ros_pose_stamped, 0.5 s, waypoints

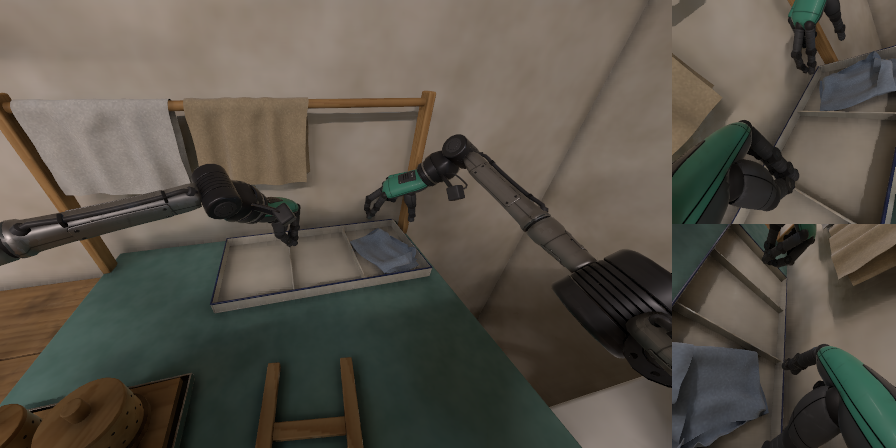R 678 -208 97, 28 1 -96, 21 98 7, 96, tips 15 -10 124, 23 101 126, 6 103 125, -10 40 66, -22 38 60. L 587 45 97, 15 -9 -99, -83 53 -17, 0, tips 14 -42 123, 23 -47 124, 6 -49 125, -10 -43 56, -22 -42 51. Base. Head -6 26. Camera 149 -9 423, 83 -9 -55, -10 -100 1
right_pose: {position: {x: 0.6776, y: -0.2085, z: 0.0970}, orientation: {x: 0.109, y: 0.984, z: 0.018, w: 0.142}}
right_gripper: {position: 0.0960}
right_thumb: {thumb_x: 0.0154, thumb_y: -0.0096, thumb_z: 0.1236}
right_index: {index_x: 0.0227, index_y: 0.1007, index_z: 0.1259}
right_middle: {middle_x: 0.0062, middle_y: 0.1033, middle_z: 0.1253}
right_ring: {ring_x: -0.0097, ring_y: 0.0400, ring_z: 0.0663}
right_little: {little_x: -0.0218, little_y: 0.0384, little_z: 0.0599}
left_pose: {position: {x: 0.5873, y: 0.0448, z: 0.0973}, orientation: {x: -0.480, y: 0.873, z: -0.074, w: 0.044}}
left_gripper: {position: 0.0000}
left_thumb: {thumb_x: 0.0140, thumb_y: -0.0422, thumb_z: 0.1234}
left_index: {index_x: 0.0229, index_y: -0.0467, index_z: 0.1244}
left_middle: {middle_x: 0.0061, middle_y: -0.0490, middle_z: 0.1245}
left_ring: {ring_x: -0.0098, ring_y: -0.0431, ring_z: 0.0561}
left_little: {little_x: -0.0218, little_y: -0.0421, little_z: 0.0507}
base: {forward: 0.0000, left: 0.0000, turn_left: 0.000}
head: {pan: -0.098, tilt: 0.449}

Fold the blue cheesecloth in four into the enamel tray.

right_pose: {position: {x: 0.6774, y: -0.2085, z: 0.0971}, orientation: {x: 0.109, y: 0.984, z: 0.018, w: 0.142}}
right_gripper: {position: 0.0736}
right_thumb: {thumb_x: 0.0150, thumb_y: 0.0058, thumb_z: 0.1243}
right_index: {index_x: 0.0240, index_y: 0.0922, index_z: 0.1250}
right_middle: {middle_x: 0.0062, middle_y: 0.0933, middle_z: 0.1254}
right_ring: {ring_x: -0.0095, ring_y: 0.0399, ring_z: 0.0667}
right_little: {little_x: -0.0216, little_y: 0.0385, little_z: 0.0599}
left_thumb: {thumb_x: 0.0159, thumb_y: -0.0544, thumb_z: 0.1192}
left_index: {index_x: 0.0219, index_y: -0.0437, index_z: 0.1224}
left_middle: {middle_x: 0.0056, middle_y: -0.0440, middle_z: 0.1217}
left_ring: {ring_x: -0.0099, ring_y: -0.0432, ring_z: 0.0560}
left_little: {little_x: -0.0214, little_y: -0.0421, little_z: 0.0506}
base: {forward: 0.0002, left: -0.0001, turn_left: 0.000}
